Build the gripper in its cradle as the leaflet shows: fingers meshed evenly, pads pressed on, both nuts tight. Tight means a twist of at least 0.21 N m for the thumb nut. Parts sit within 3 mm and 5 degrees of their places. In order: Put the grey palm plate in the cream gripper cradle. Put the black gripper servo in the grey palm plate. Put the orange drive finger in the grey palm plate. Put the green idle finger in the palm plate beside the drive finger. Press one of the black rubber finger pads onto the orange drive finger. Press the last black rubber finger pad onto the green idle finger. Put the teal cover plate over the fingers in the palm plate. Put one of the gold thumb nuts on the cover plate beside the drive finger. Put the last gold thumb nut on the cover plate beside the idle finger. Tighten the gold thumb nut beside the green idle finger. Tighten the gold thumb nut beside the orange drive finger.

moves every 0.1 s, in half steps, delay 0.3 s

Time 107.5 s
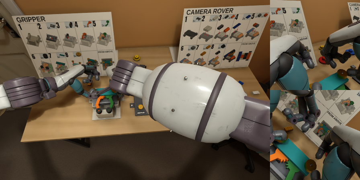C561 R481630327500600500465500594016t521531633i526583635m509554593e579542236 L459627328559581504480519404025t525476632i526416635m509446593e313588259

R473502508 Lt499504501
R497504482t501502499 Lt498507502
R520502464t500501499 Lt497503501
R537500484t499500500 Lt496506502
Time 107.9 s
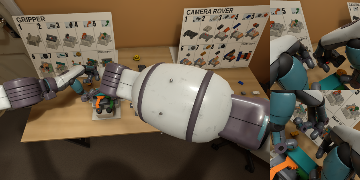C561 R473630326500600500465500594017t525531634i526584635m509554593e575541239 L459626328559581504480519404024t525475632i526416635m509446593e314588259

R537500510 Lt496503500
R521502514 Lt497506502
Lt498504501
R501502502 Lt497506502
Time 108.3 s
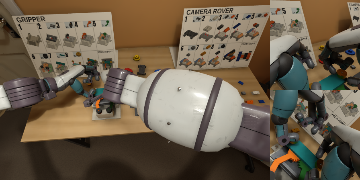C561 R478630322500600501465499594016t525533633i526584635m509554593e578541236 L459626328559581504480519404024t525475632i526416635m509446593e313588258

Lt497503501
Lt496506502
Lt497503500
R499504503 Lt496506502
Lt497503501
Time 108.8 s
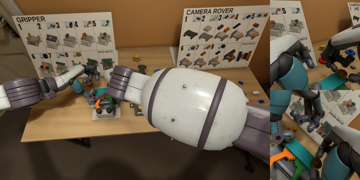C561 R480630324500600500465500594016t525533633i526584635m509554593e579542235 L459626328559581504480519404024t525475632i526416635m509446593e313588259

Lt496506502
Lt497503501
Lt496506502
Lt497503501
Lt496506502
Lt497503501
R501502504500496500500t499502500i500498500e506508498 Lt496506502
R501504504500484500500t499505500i500495500 Lt497503501
R499506504498472501500 Lt496506502
R499504504498466501500t500503500i501495500 Lt497503501
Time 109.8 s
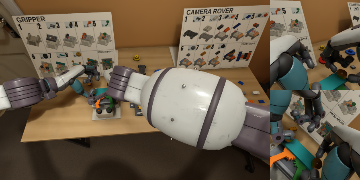C561 R479630324500600500465500594016t525533633i526584635m509554593e579542235 L459626328559581504480519404024t525475632i526416635m509446593e313588259

R499504504500468500500t500497500i500499500 Lt496506502
R501504502501480502500t501505497i501493497m500500498 Lt497503501
Rt501514493i502486493m500499496 Lt496506502
R501502502500504500500t502520491i504481491 Lt497503500
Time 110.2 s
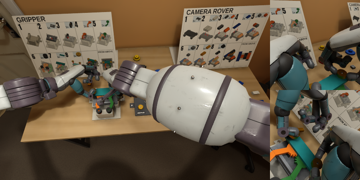C561 R479631324501600500447500585010t524536634i526580635m509554593e580543235 L459626328559581504480519404024t525475632i526416635m509446593e313588259

R501500502500514500500m500500496 Lt496506502
R500500500500530500500t501519492i503481491m500500496 Lt497503501
R500500500500542500500m500500496e488488508 Lt496506502
R500500500500548500500m500500496 Lt497503500
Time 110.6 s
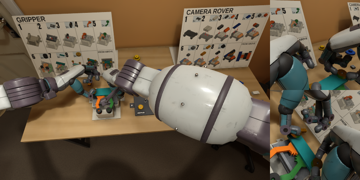C561 R479631324500600500444500583008t525537632i527578634m509553589e581544235 L459626328559581504480519404024t525475632i526416635m509446593e313588259

R503500501500548500500t504519491m500500496 Lt496506502
R503500501499540498500 Lt497503500
R501502502499530498500m500501497 Lt496506502
R501502502499516498500 Lt497503501
